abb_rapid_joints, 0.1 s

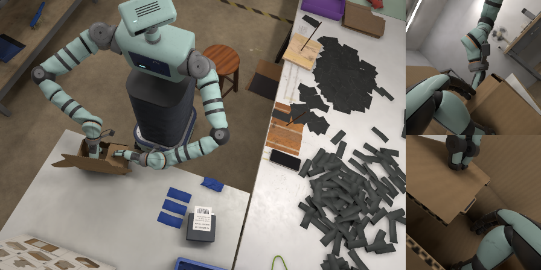R joints 79 52 -84 106 54 -69 99, 549 -112 764, 1 1 -100, 98 18 1, 61, tips 13 2 104, 18 73 106, 3 78 105. L joints 68 51 -75 92 -14 25 67, 518 1 825, 12 -64 -76, -14 75 -65, 62, tips 13 -2 104, 18 -76 105, 4 -77 105. Torso joints 175. Base. Camera 819 379 1992, -42 -4 -91, -30 95 10
T_ROB_R: MoveAbsJ [78.6,52.4,-84.0,106.0,54.4,-68.9,98.6], vmax, fine, tool0;
T_ROB_R: g_MoveTo 61.4;
T_ROB_R: Set_thumb [13.1,1.6,104.1];
T_ROB_R: Set_index [17.5,73.4,105.7];
T_ROB_R: Set_middle [3.2,77.7,104.9];
T_ROB_L: MoveAbsJ [68.2,50.8,-74.8,92.3,-14.3,24.9,67.2], vmax, fine, tool0;
T_ROB_L: g_MoveTo 61.8;
T_ROB_L: Set_thumb [12.7,-2.1,104.3];
T_ROB_L: Set_index [17.7,-76.0,104.9];
T_ROB_L: Set_middle [3.6,-77.0,104.6];
Set_torso [175.1];
Set_base [0.0,0.0,0.0];

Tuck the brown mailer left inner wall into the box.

T_ROB_R: MoveAbsJ [78.2,52.0,-84.3,105.0,54.3,-68.3,98.2], vmax, fine, tool0;
T_ROB_R: Set_thumb [13.1,3.0,104.2];
T_ROB_R: Set_index [17.5,76.2,105.8];
T_ROB_R: Set_middle [3.1,75.9,105.7];
T_ROB_L: MoveAbsJ [76.0,51.4,-83.3,93.1,-14.6,20.7,74.3], vmax, fine, tool0;
T_ROB_L: g_MoveTo 50.8;
T_ROB_L: Set_thumb [12.7,-9.9,105.3];
T_ROB_L: Set_index [17.7,-71.4,105.9];
T_ROB_L: Set_middle [3.6,-74.1,105.6];
